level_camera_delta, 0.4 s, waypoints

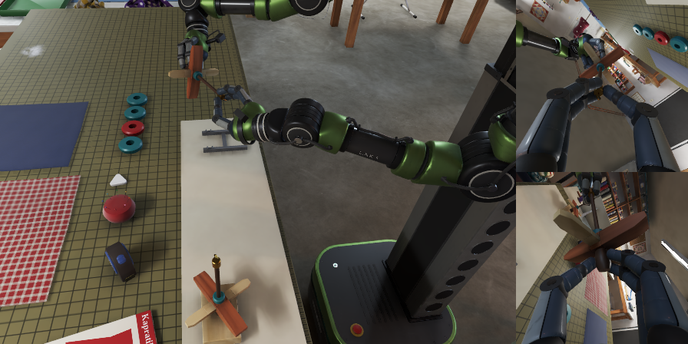R -161 480 878, -6 7 -100, -30 -95 -5, 13, tips 0 -15 145, 12 15 145, -12 13 146. L -66 475 729, -56 3 82, -65 59 -47, 1, tips 0 9 145, 12 -8 146, -12 -10 146. Base. Camera 712, 3 70 72, 100 -4 0

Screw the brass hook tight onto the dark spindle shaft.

R500500501500500500487t500516493i500486494m500488495 L502500501474501539499t500493497i500503499m500508497 B500500500
